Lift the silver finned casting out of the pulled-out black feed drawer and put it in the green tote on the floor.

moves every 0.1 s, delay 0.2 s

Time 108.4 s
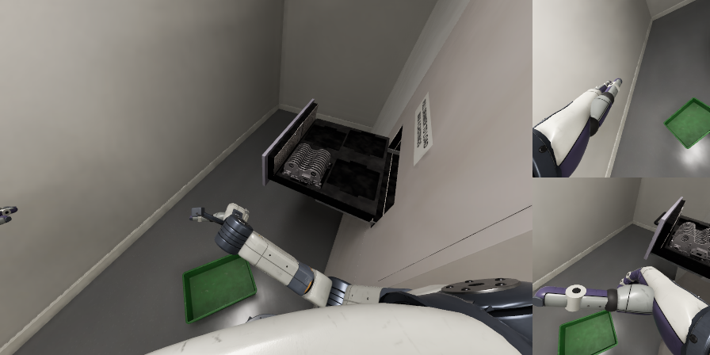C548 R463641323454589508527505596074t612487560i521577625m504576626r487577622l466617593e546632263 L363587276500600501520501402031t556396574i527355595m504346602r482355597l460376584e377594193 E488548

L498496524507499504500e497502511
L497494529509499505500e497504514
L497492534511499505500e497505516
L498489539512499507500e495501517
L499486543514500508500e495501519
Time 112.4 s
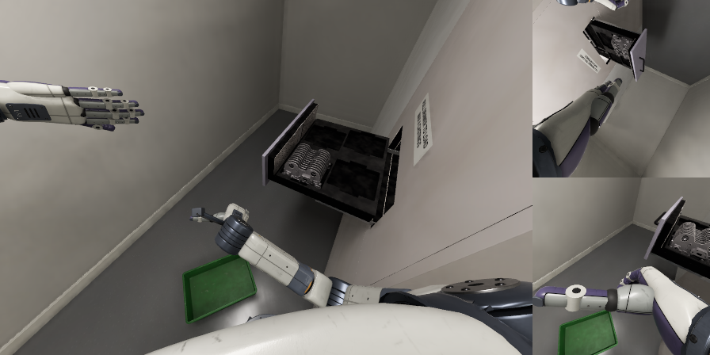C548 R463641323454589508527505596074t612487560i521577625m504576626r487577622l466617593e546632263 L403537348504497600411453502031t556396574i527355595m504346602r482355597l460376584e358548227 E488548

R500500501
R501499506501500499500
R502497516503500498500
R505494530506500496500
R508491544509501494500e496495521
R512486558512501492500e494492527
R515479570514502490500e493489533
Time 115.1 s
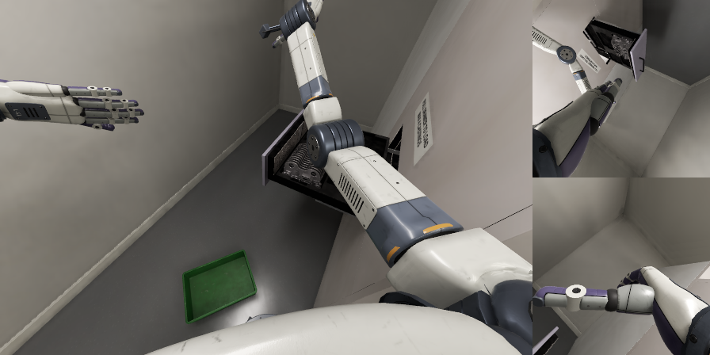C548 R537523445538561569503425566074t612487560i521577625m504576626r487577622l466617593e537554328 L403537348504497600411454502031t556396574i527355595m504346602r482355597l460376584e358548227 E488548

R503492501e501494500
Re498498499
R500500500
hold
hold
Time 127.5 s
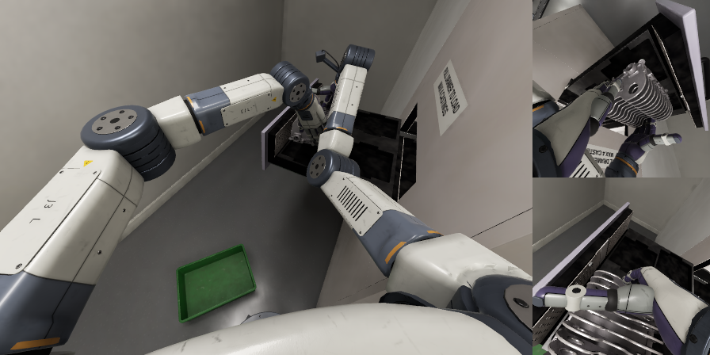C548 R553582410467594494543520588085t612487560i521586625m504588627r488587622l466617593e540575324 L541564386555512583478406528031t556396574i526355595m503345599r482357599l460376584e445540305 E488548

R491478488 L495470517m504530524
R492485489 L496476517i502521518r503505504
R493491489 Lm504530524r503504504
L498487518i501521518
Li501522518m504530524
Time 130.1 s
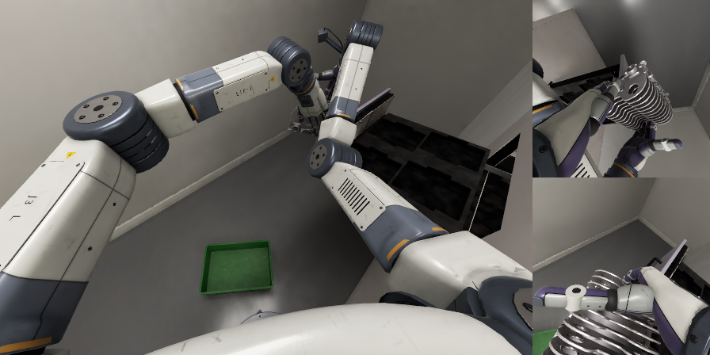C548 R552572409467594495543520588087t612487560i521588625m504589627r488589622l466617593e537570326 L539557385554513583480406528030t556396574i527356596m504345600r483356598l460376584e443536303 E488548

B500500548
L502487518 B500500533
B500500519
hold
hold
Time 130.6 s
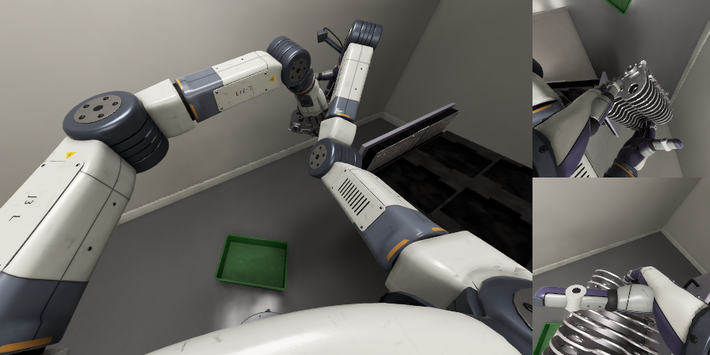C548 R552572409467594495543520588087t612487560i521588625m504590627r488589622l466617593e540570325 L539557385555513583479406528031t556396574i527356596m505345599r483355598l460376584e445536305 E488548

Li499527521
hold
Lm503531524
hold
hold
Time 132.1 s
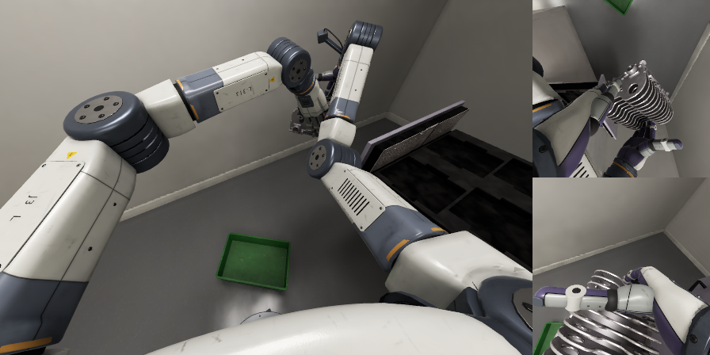C548 R552573409467594495543520588087t612487560i521588625m504590627r488589622l466617593e539569325 L539557385554513583479407529031t556396574i527356596m504345600r482356598l460376584e445535305 E488548

R493526489e495528498 L499515519r500502503e501527501
R493526489e495528497 L499516519e501527501
R493523489e496526498 L499513519e501525500
R493522490e496525499 L499511519r500502502e502524500
R493522490e495525499 L499511519r500502503e502525500
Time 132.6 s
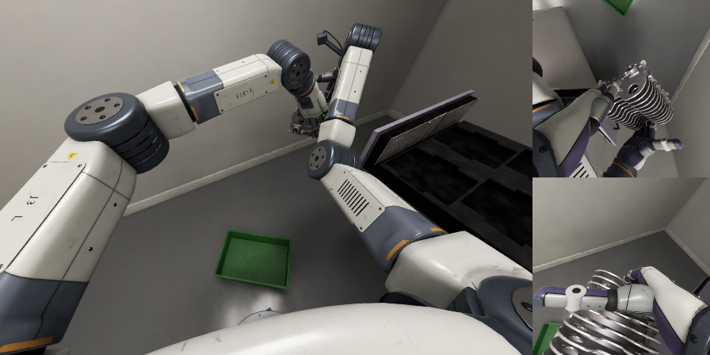C548 R552574409467594495543520588087t612487560i521588625m504590627r488589622l466617593e539571324 L539559385554513583479407529031t556396574i527356596m504345599r482355598l460376584e445537305 E488548

R493523489e495526499 L499512519r500501502e502526500
R492523490e495526498 L500513519e502527500
R492522490e496525499 L500511519r500505505e502525500
R493521490e496525499 L499511519r501506506e502525500
R493521489e496525499 L499511519r500501501e502525500
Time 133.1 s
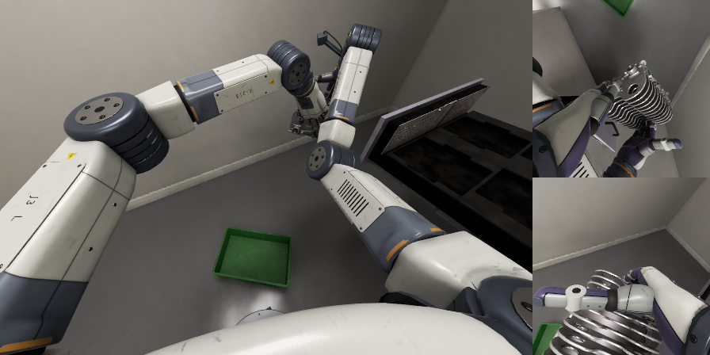C548 R552574409467594495543520588087t612487560i521588625m504590627r488589622l466617593e539572324 L540559385554513583479407529031t556396574i527356596m504345600r482356599l460376584e445537305 E488548

R493521489e496525499 L499511520e502525500
R493520489e496524499 L499510520r500500499e502524500
R493519490e496523499 L499509520e502523500
R493521490e495524499 L499511520r500501499e502524500
R493521490e495524499 L499511520r500501499e502525500
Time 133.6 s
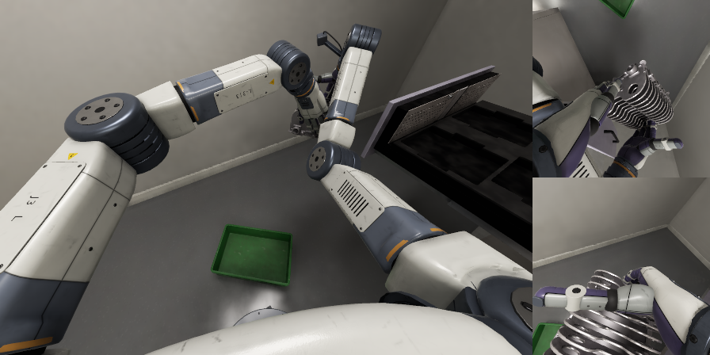C548 R552574409467594495543520588087t612487560i521589625m504590627r488590622l466617593e539571325 L540558385555513583479407529030t556396574i527356596m504345600r482356599l460376584e445537305 E488548

R493521490e495524499 L499511520r500501498e502525500
R493521490e496524499 L499511520e502524500
R493521489e496525499 L499511519r501501498e502524500
R493522489e496526499 L499512519r500499497e502525500
R493522490e496526499 L499513520i500527521r500499500e502527500
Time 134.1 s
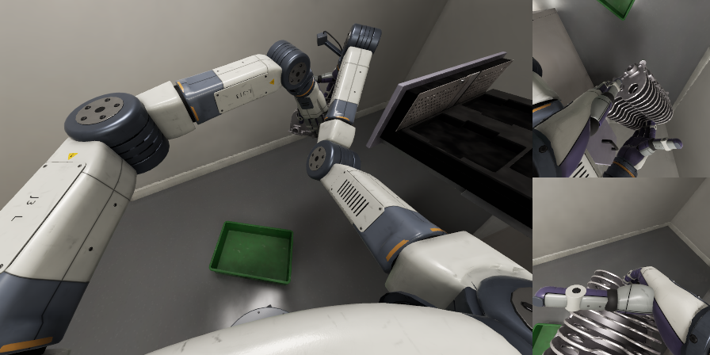C548 R552574409467594495543520588087t612487560i521589626m504590627r488589622l466617593e539572325 L539559385554513583479407529031t556396574i527356596m504345600r482356597l460376584e445537305 E488548

R493521490e496525499 L499512520r500498500e502526500
R493521490e495525499 L500511520e502526500
R493522490e495525499 L500510519r500501502e502525500
R493523490e495526499 L500511519r500501502e502526500
R493524490e496527498 L499513519e501527500
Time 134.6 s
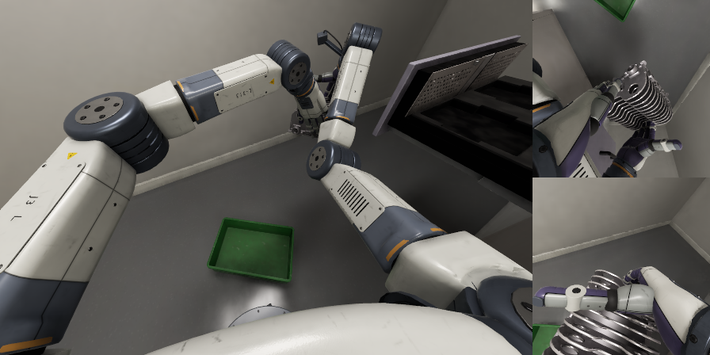C548 R552574409467594495543520588087t612487560i521589626m504590627r488589622l466617593e539571325 L539558385554513583479407529031t556396574i527356596m505345600r482354596l460376584e445537305 E488548

R493523490e496526498 L499513520e501526500
R492521490e496524499 L499510519e502525500
R492520490e496524499 L500509519e502524500
R493521490e495524499 L500510519r499500500e502525500
R493521490e495524499 L500511520e502525500
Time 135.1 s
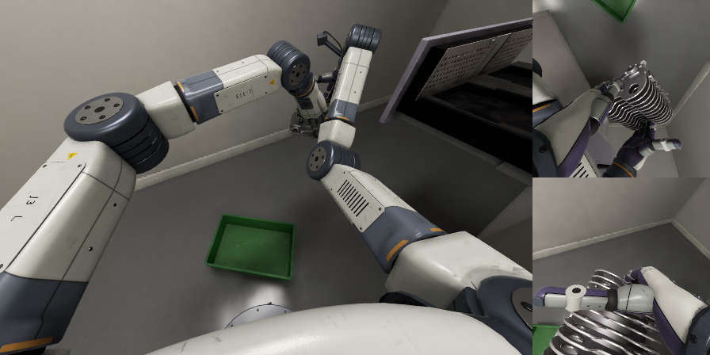C548 R552574409467594495543520588087t612487560i521589626m504590627r488589622l466617593e539571325 L539558385554513583479407529031t556396574i527356596m505345600r482355597l460376584e445537305 E488548

R493522490e496525499 L500512520m503531524e502526500
R492522490e496525499 L500511520r500501501e502525500
R493521490e496524499 L499510520r501501501e502524500
R493520490e495524499 L500510520r501500500e502525500
R493519490e496523499 L499509520r501501501e502525500
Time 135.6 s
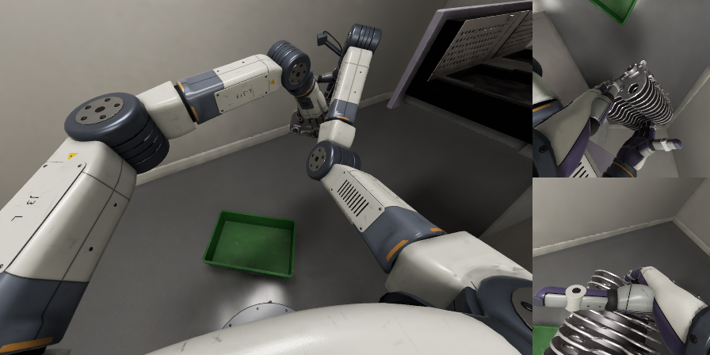C548 R552574409467594495543520588087t612487560i521589626m504590627r488589622l466617593e539572325 L539558385554513583479407529031t556396574i527356596m505345599r482355597l460376584e445537305 E488548

R493517491e496521500 L500506520i499527521e502523500
R493514491e496518500 L499503519e502520500
R493510490e496515500 L500499519e502515500
R493506490 L500495519e500510499
R493502490 L500492520r500501501
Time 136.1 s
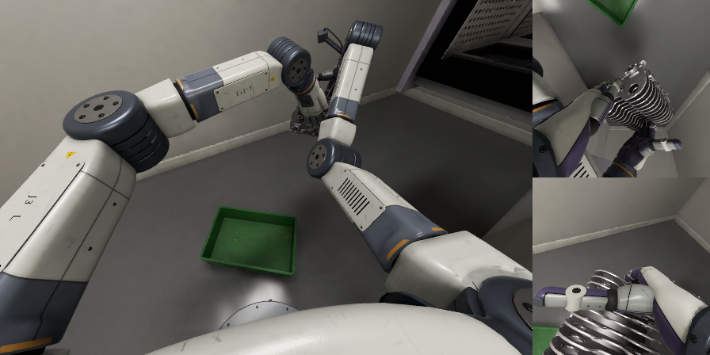C548 R552572409467594495543520588087t612487560i521589626m504590627r488589622l466617593e539570325 L539557385554513583479406529031t556396574i527356596m505345600r482355597l460376584e445536305 E488548

hold
hold
hold
R493506490 L499495520
R493514490 L500503520m503530524
R492526490 L499514519r500501502
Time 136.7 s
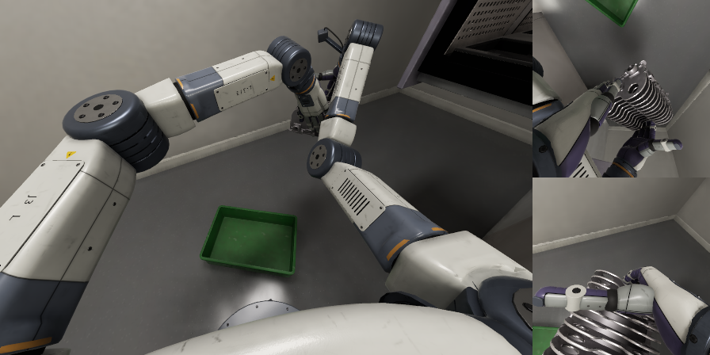C548 R552573409467594495543519588087t612487560i521589626m504590627r488589622l466617593e539571325 L539557385554513583479406529031t556396574i527356596m505345600r482355597l460376584e445536305 E488548

R492533490 L499522519
R490541487497503501500e495534487 L496530517514496494500r500502502
R488544484497505501500e498540483 L493534517513498494500m502530524
R483545480497507501500e499543479 L486532514513500494500r500501501
R478541477497508501500e500543476 L481527511513502494500r501502501
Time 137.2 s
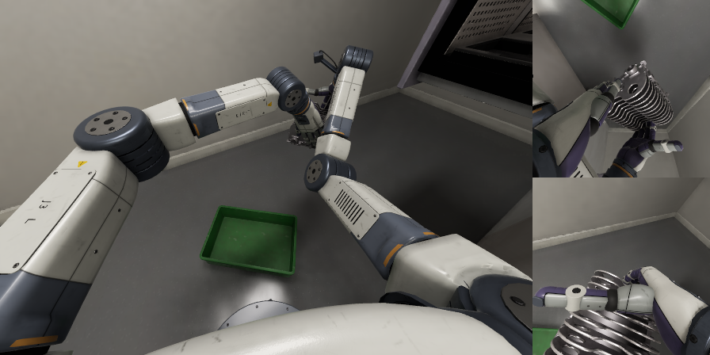C548 R551589407467594496545519587087t612487560i521589626m504590627r488590622l466617593e539583320 L538574384556513582479407529031t556396574i527356596m504345600r482355597l460376584e441545306 E488548

R474537473497510501500e497540475 L477523508513504493500r501502502
R473534471497511502500e496537474 L476520507513505493500
R472532471497512502500e497534474 L476518506513506493500m503530524r500503503
R470531471497512502500e501531474 L478515505513507493500r500503503
R469530470497513502500e503529475 L478515504512507492500
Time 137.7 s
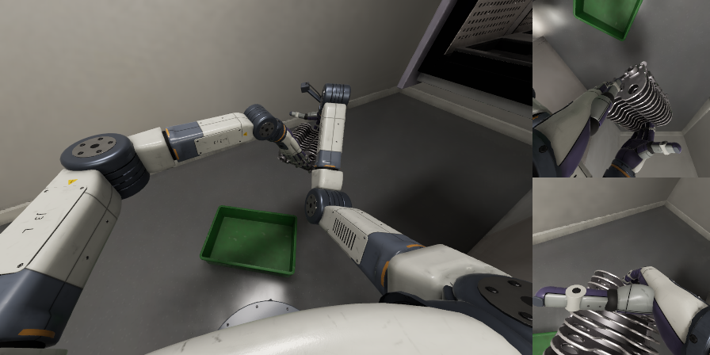C548 R544607399467594502558519579087t612487560i521589626m504590627r487589622l466617593e540602309 L526593379568513572483407532030t556396574i527356596m504345600r482355597l460376584e426556304 E488548

R468529469497513502500e504526475 L478514503511507492500r500502502
R467528468497513502500e504523477 L478513502511507491500
R467527468497513502500e503520478 L481511501511508491500
R466526467497513502500e494518476 L482511499511508491500r500501503
R465526467498512502500e491516477 L483511499510508490500
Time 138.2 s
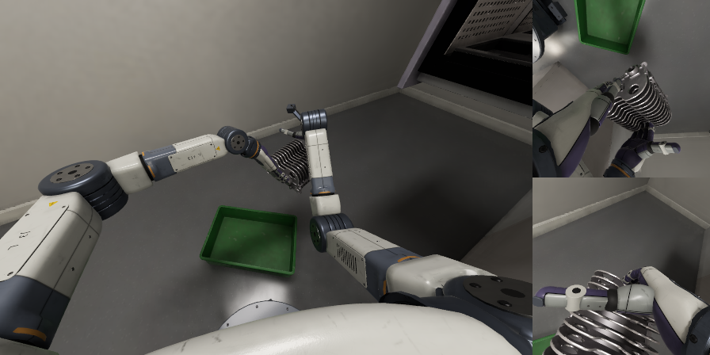C548 R534621389468594508574520564087t612487560i521588626m504590627r487589622l466617593e545614298 L512607372581513557490407535030t556396574i527357597m505345600r482355597l460376584e412567298 E488548

R463525467498512502500e490515477 L484511497510509490500r500503504
R463526467498513502500e493513480 L486511496510509489500m501530524r500506506
R463525467498513503500e492511481 L489510494509509489500i498525519r500503503
R462525466498512503500e492510482 L489511493508509489500m501529523
R461525467498512503500e494508485 L490511493508509488500i498523518r500502501
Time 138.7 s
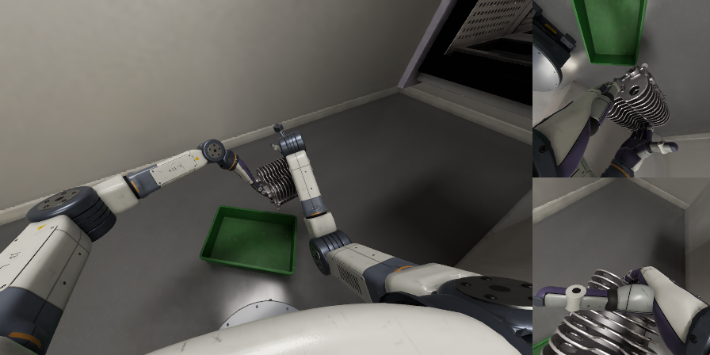C548 R523634377470594515586519547087t612487560i521588626m504589627r487588622l466617593e544621288 L497619365591512539497407536029t556396574i527358599m505346601r482356599l460376584e404578291 E488548

R460526468498512503500e495506488 L492513493507509488500i498523517r500502501
R461526469498512502500e491505488 L494513492507509488500i498522517r500501500
R462526468498512503500e490504489 L495514491506509488500r500501500
R461527469499511503500e492503491 L496517490505509487500i498521516m501528522r500501499
R463528471499511503500e490503491 L498519490505508487500r501501499
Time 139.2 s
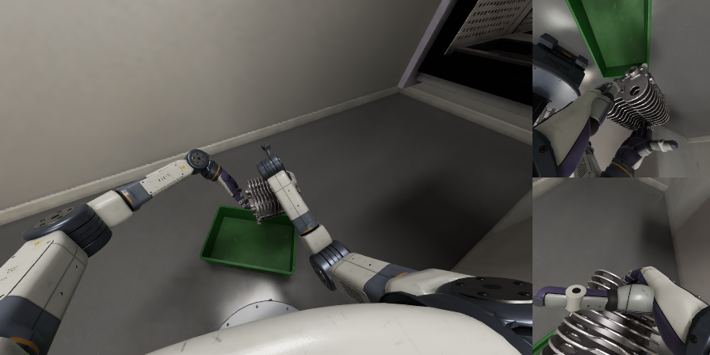C548 R511647364474594520594520527087t612487560i521588626m504589627r487588622l466617593e544625282 L483632358597512519505407535029t556396574i527359599m504346601r482356599l460376584e401584286 E488548

R464531473499510503500e488502493 L500521489505508487500i499520516r501501499
R465532474499510503500e490501496 L502523490504507488500r501501499
R468531479500508503500e492499499 L507522492503506488500i499519516r500499497
R472528483500506503500e493498501 L512521494503504488500r500499500
R477524489e494498502 L517517496i499519516m502528523
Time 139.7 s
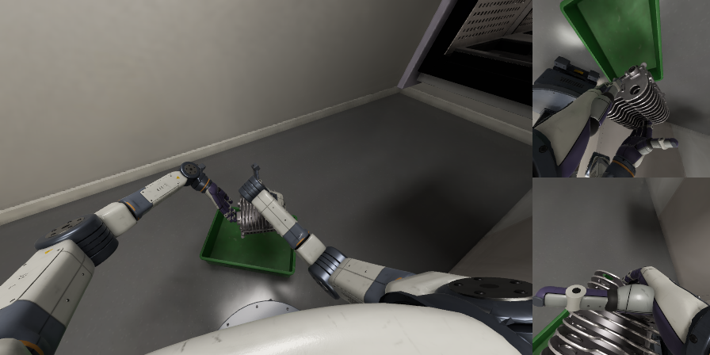C548 R502664353478595524598520510085t612487560i521587626m504588627r487587622l466617593e543626279 L473648352599512503510406534029t556396574i527358598m504346601r483357596l460376584e404590284 E488548

R481517494e494498502 L519511498503499487500i499520516r500499501
R484508497e493499501 L522502500i499519516r499499499
Re492499500 Lr500501501
L524489501502498488500i498519516
hold
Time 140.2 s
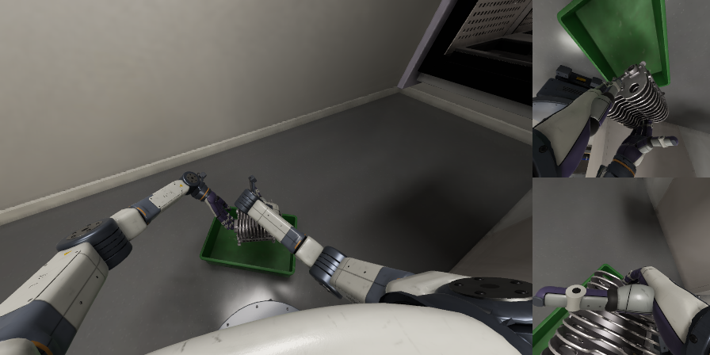C548 R500674351479595525598520508085t612487560i521587626m504588627r487587622l466617593e544626280 L471657350599511500510406533029t556396574i527357597m505346602r482355596l460376584e408594284 E488548

hold
R484494497 Lr500501502
R484494498 L524488503i499519515
R483495500 L524488505
R482495502 L525488506i499518515r500501501
R482495503 L525488507i499519516
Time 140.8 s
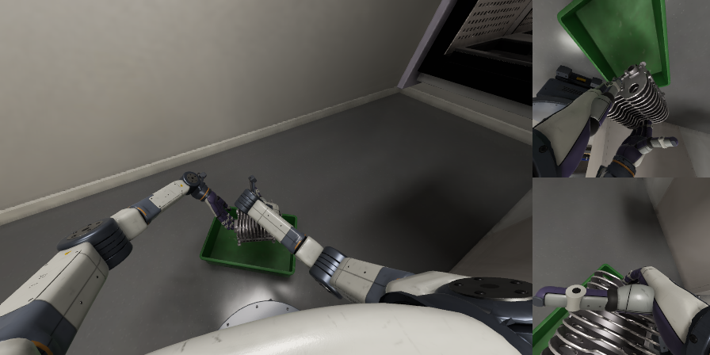C548 R500674351479595525598519508085t612487560i521587626m504588627r487587622l466617593e544626280 L471657351599511500511406533029t556396574i527357597m504346601r482355597l460376584e409594285 E488548

R482494502 L525488506
R482494500 Li499519516r500501502
hold
Lm501529522
hold
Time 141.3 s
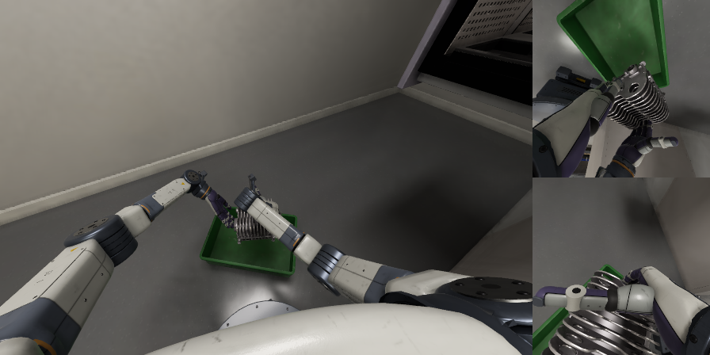C548 R499674352479595525598519508085t612487560i521587626m504588627r487587622l466617593e543625281 L471657352599512499511406533030t556396574i527357597m504346601r482354596l460376584e411593286 E488548

hold
R483497497 L525490502
R483501497e492505501 L525494502m502529523e508516498
R483507497e492511502 L526500501e507522497
R483512498e491517502 L526506501e506528497
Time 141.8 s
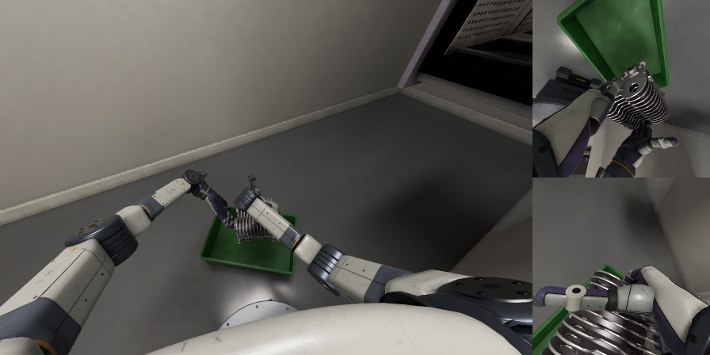C548 R499674352479595525598519508085t612487560i521587626m504588627r487587622l466617593e543625281 L471658353599512499511406533029t556396574i526357597m504346601r482354597l460376584e411594286 E488548

R483516498e490519501 L525510502m502529523r500502501e509530498
R483521498e490521500 L525514502i499519517e512533498
R483523497e490521500 L525515502m502528523r500501500e512533498
R483519498e490521500 L525513502i499519517r500503502e510532498
R483516498e491521500 L525510502e508531498
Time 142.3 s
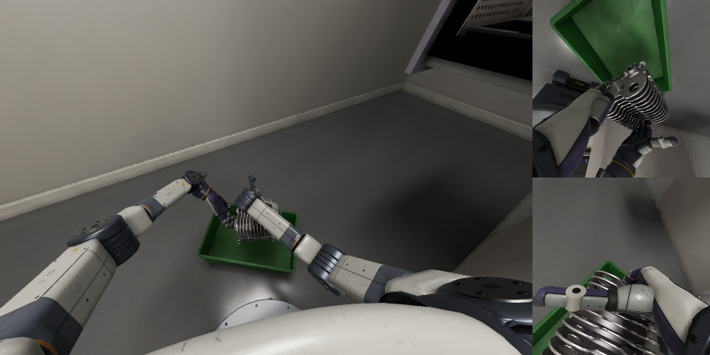C548 R499676352479595525598519508085t612487560i521587626m504588627r487587622l466617593e543625281 L471659352599512499511406533030t556396574i527356596m504346601r482354596l460376584e412594286 E488548

R483515498e491521501 L525510501m502529523e507531498
R483517497e491521501 L525510501r501503504e508531498
R483516497e491520501 L525510502m502530523e508531498
R483515498e491520501 L525508502e507530498
R483516498e491520500 L525509502e508530498
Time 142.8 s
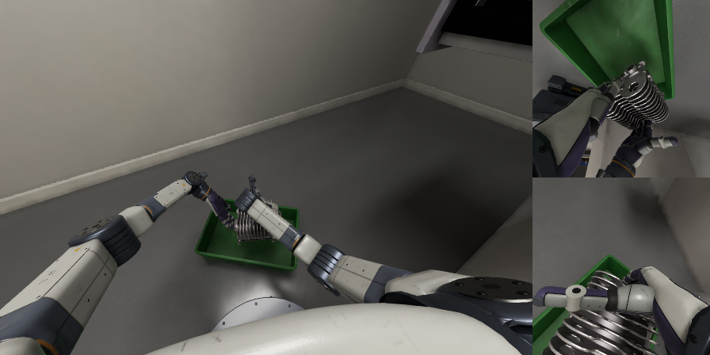C548 R499676352479595525598519508085t612487560i521587626m504588627r487587622l466617593e543625281 L471659352599512499511406533030t556396574i527356597m504346601r482355597l460376584e412594286 E488548

R483516498e490520500 L525509502r500503504e508530498
R483516497e491520500 L526510502e508531497
R482514498e491521501 L526509501i499519516e507531497
R482516498e491521501 L526510502r501502503e507531497
R482517498e491521501 L525510502m503528522e508532498
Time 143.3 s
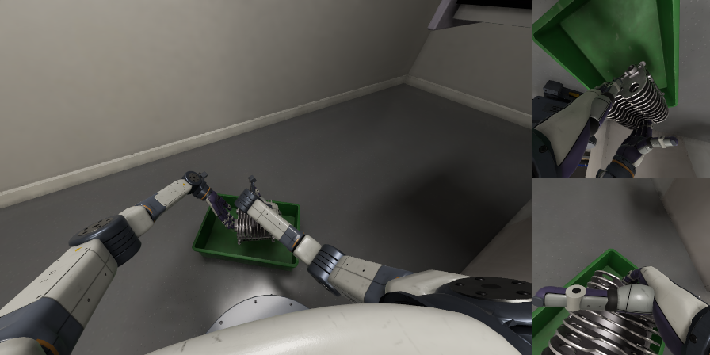C548 R499676352480595525598519508085t612487560i521587626m504588627r487587622l466617593e543625281 L471659352599512499511406533029t556396574i527357597m504346601r482355597l460376584e412594286 E488548

R483517497e491521500 L525509502e508531498
R483516498e491520500 L526509502i499518515e508531497
R483515498e491520500 L526509502m502528522r500502502e508531498
R482515498e491520501 L526509502i499518515e508531498
R482515498e491520501 L525509502e507531497
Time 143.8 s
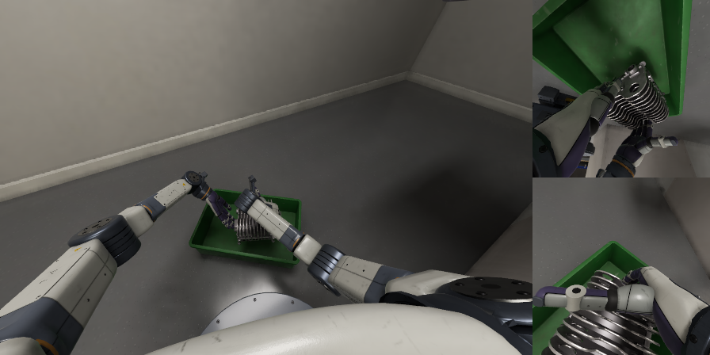C548 R499676352479595525598519508085t612487560i521587626m504588627r487587622l466617593e543625281 L471659352599512499511406533029t556396574i527357597m505346601r483355597l460376584e412594286 E488548

R483516498e491521501 L525509502m502528522e507531497
R483517498e491521500 L526510502r500503503e508531498
R483516498e491520500 L526510502e508530498
R483514498e491520501 L525508502m502527522e506530497
R482510497e491520501 L525503502e503529497
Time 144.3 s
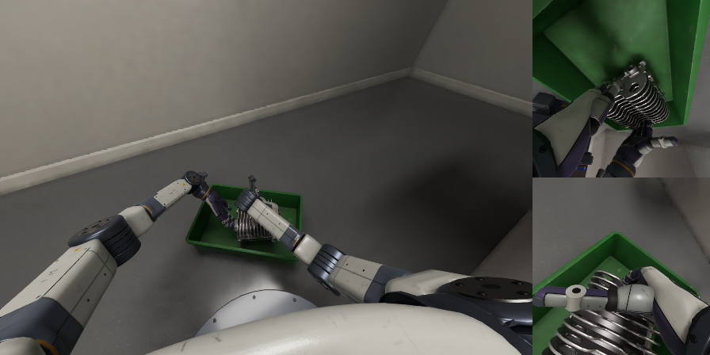C548 R499676353479595525598519508085t612487560i521587626m504588627r487587622l466617593e543625281 L471659352599512499511406533029t556396574i527357597m505346601r483355597l460376584e412594286 E488548

R482504498e491515501 L525497502i499518515e503523497
R483499498e491507501 Le505516497
Re491500501
R483494498 Li499518516r500503504
L525489502m502528523
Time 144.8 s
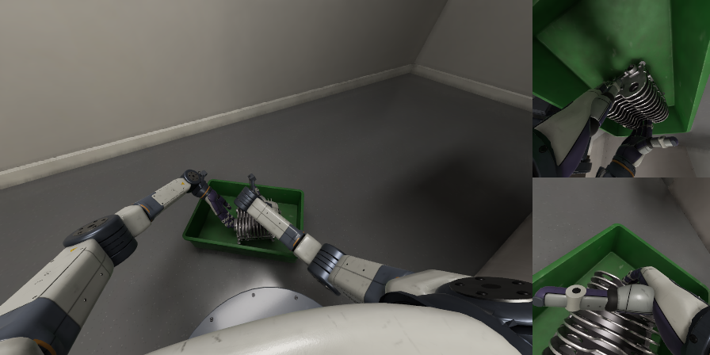C548 R499673352479595525598519508085t612487560i521587626m504588627r487587622l466617593e543625281 L471657352599512499511406533030t556396574i527357596m505346601r483355597l460376584e410593286 E488548

hold
hold
R483498498 L525491502m502529523
R483502498 L525495502
R483506498 L525499502i499519517
